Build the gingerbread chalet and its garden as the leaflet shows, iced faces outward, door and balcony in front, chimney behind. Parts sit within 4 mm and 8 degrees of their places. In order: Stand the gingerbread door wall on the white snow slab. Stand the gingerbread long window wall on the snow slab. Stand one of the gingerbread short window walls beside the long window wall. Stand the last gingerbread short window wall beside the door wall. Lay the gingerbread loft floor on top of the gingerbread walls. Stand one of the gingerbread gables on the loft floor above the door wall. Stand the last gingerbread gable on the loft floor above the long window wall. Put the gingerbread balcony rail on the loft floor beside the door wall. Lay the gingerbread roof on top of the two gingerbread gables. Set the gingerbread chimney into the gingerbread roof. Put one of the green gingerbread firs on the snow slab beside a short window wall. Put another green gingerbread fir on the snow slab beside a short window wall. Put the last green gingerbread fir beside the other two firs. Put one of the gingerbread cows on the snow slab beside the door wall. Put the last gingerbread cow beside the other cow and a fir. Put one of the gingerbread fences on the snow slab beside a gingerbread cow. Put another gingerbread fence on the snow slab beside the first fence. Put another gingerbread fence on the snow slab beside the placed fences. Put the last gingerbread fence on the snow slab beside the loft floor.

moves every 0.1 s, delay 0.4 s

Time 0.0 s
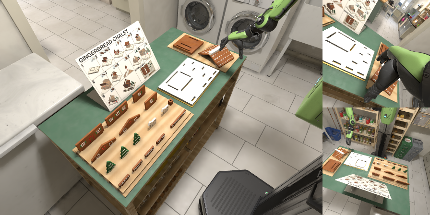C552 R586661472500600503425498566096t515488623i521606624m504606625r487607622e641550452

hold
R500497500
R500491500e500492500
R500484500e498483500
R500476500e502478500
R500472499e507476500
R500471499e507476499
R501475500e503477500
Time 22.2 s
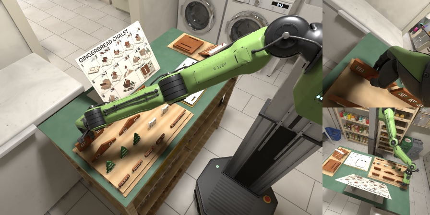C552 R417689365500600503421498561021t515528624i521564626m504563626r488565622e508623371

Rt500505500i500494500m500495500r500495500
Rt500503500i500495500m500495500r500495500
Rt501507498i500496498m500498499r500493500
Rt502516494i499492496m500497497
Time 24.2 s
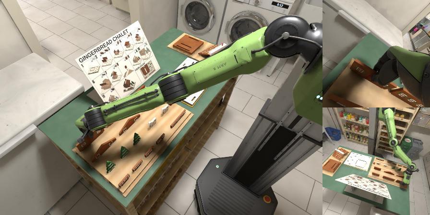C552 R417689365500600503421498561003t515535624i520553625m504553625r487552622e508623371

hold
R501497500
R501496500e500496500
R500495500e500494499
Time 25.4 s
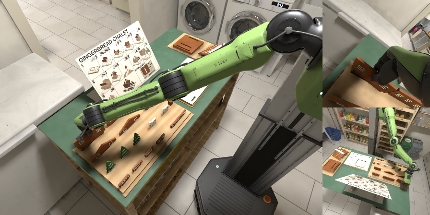C552 R417685365500600503421498561002t516536624i521554626m504552625r487550621e508620371

R500495499e500496500
R500495500e500496500
R500494500e500495500
R500494500e500494500
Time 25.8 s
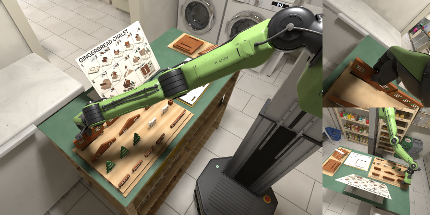C552 R417683365500600503421498561002t516536624i522554626m504552625r488550621e508618371

R501494500t499521492i498486494e500495500
R501494500e500495500
R500494500e500495500
R500495500e500495500
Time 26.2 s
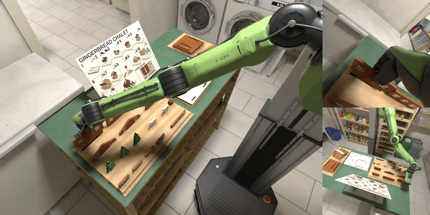C552 R417681365500600503421498561002t516536624i522554626m504552625r488550621e508616371

R500494500e500495500
R500494500e500494500
R500494500e500494500
R501494500e500494500
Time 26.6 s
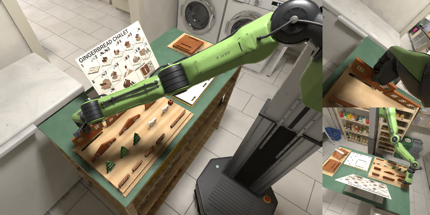C552 R417678365500600503421498561002t516536624i521553626m504552625r488550621e508614371

R501494499e500495500
R500494499e500495500
R500494500t498521492e500495500
R500494500e500494500
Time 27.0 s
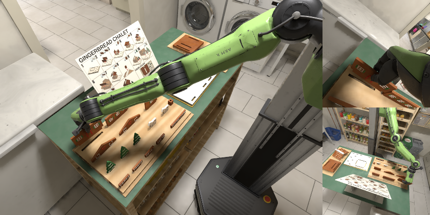C552 R417676365500600503421498561002t516536624i521553626m504552625r488550621e508611371

R500494500e500494500
R501494500e500495500
R500494500e500495500
R500494500e500495500
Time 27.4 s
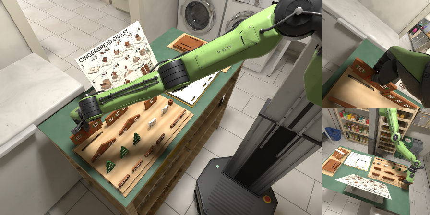C552 R417674365500600503421498561002t515536624i521553626m504552625r488550621e508609371

R500494500e500495500
R500494500e500495500
R501495500e500495500
R501495500e500495500
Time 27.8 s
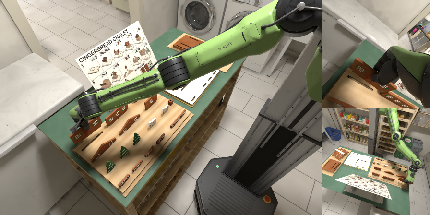C552 R417671365500600503421498561002t515535624i521553626m504552625r488551621e508607371

R500495500e500496500
R500496500e500496500
R500495499e500496500
R500495499e500496500
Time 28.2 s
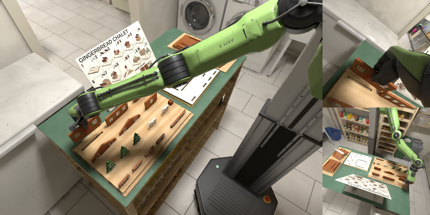C552 R417669365500600503421498561002t515535624i521553626m504552625r488551621e508604371

R501496500e500496500
R501496500e500496500
R500496500t498521491i499486493r500498499e500497500
R500496500e500497500
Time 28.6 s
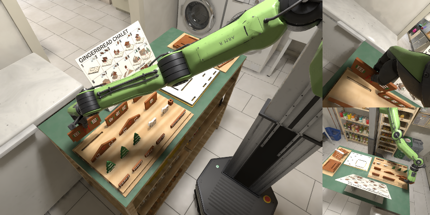C552 R417667365500600503421498561002t515535624i521553626m504552625r488551621e508603371

R500496500
R500497500
R500497500
R500497500e500496500
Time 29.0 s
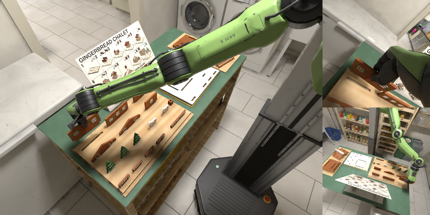C552 R417666365500600503421498561002t515535624i521553626m504552625r487551621e508601371

R501497500e500496500
R501498499
R501498499
hold
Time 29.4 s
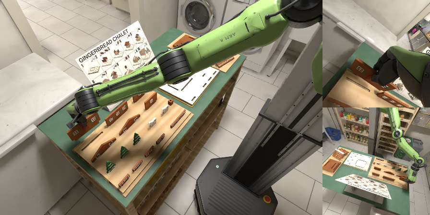C552 R417665365500600504421498561002t515535624i521553625m504552625r487551621e508600371

hold
R500499501
hold
hold
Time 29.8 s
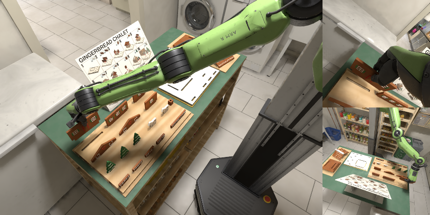C552 R417664365500600503421498561002t515535624i521553625m504552625r487551621e508599371

hold
R500499499 B499500500
B494500500
B487500500
B479500500
B472500500
